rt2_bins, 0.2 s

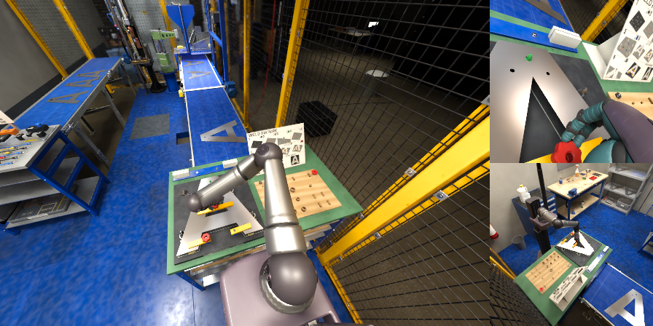R 499 157 94, 1 1 -100, 72 -69 -1, 33, tips 13 21 124, 24 68 125, 7 70 125, -10 43 56, -22 42 51. Base. Camera 19 132 896, 66 -20 -72, -29 -96 0

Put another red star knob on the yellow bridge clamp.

0 128 128 128 128 128 45 208 128 128 128 128 128 128 128 128 128 128 128 128 128 128 128 128 128 128
